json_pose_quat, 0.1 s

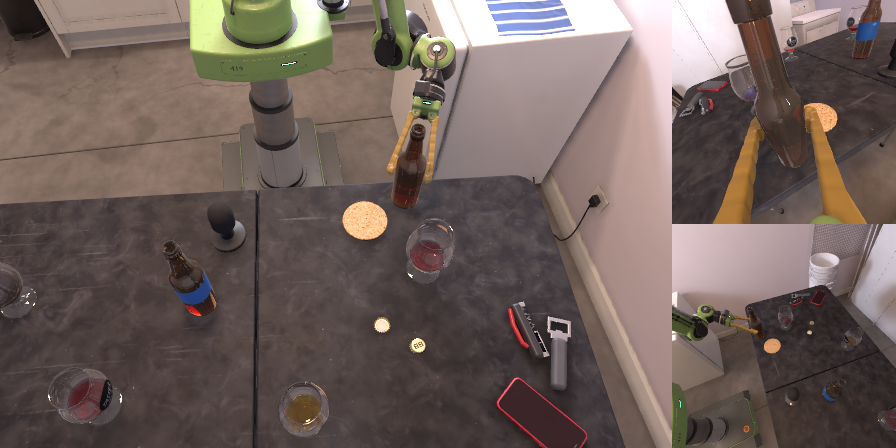R 622 281 102, 82 -38 -42, -42 -91 -1, 61. Camera 1235 26 962, -51 8 -86, 15 99 0
{"arm": {"position": [0.622, 0.281, 0.102], "rotation": [0.114, 0.823, -0.183, 0.526], "gripper": 0.061}}

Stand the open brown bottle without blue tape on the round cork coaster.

{"arm": {"position": [0.621, 0.281, 0.122], "rotation": [0.113, 0.823, -0.184, 0.526], "gripper": 0.052}}
